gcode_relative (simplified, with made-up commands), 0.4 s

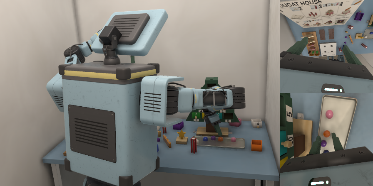R 536 -259 57, 21 -27 -94, -80 -61 -1, 34. L 480 296 415, 0 0 -100, 0 -100 0, 110. Base. Camera -937 -794 765, 78 55 -28, 55 -83 -8

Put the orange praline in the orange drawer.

T1 G91 G1 X0.1 Y-0.4 Z-2.7 A0.0 B0.0 C-0.3 S34.2
